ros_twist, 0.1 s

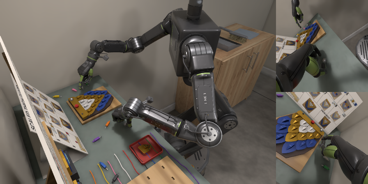R 586 -22 63, 3 2 -100, 71 70 3, 0, tips 33 78 94, 29 110 121, 5 40 64, -10 37 59, -22 38 55. L 359 266 17, 0 0 -100, -59 81 0, 16, tips 18 -26 106, 17 -69 107, 6 -44 74, -10 -41 66, -21 -39 60. Base. Camera 293 935 753, 0 -78 -63, -100 2 -2

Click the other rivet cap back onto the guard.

right_twist: {linear: {x: 0.000, y: 0.000, z: 0.000}, angular: {x: 0.00, y: 0.00, z: 0.00}}
right_gripper: {position: 0.000}
right_thumb: {thumb_x: 0.000, thumb_y: 0.000, thumb_z: 0.000}
right_index: {index_x: 0.000, index_y: 0.000, index_z: 0.000}
right_middle: {middle_x: 0.000, middle_y: 0.000, middle_z: 0.000}
right_ring: {ring_x: 0.000, ring_y: 0.000, ring_z: 0.000}
right_little: {little_x: 0.000, little_y: 0.000, little_z: 0.000}
left_twist: {linear: {x: 0.006, y: -0.006, z: -0.002}, angular: {x: 0.00, y: 0.00, z: 0.00}}
left_gripper: {position: 0.016}
left_thumb: {thumb_x: 0.000, thumb_y: 0.000, thumb_z: 0.000}
left_index: {index_x: 0.000, index_y: 0.000, index_z: 0.000}
left_middle: {middle_x: 0.000, middle_y: 0.000, middle_z: 0.000}
left_ring: {ring_x: 0.000, ring_y: 0.000, ring_z: 0.000}
left_little: {little_x: 0.000, little_y: 0.000, little_z: 0.000}
cmd_vel: {linear: {x: 0.000, y: 0.000}, angular: {z: 0.00}}
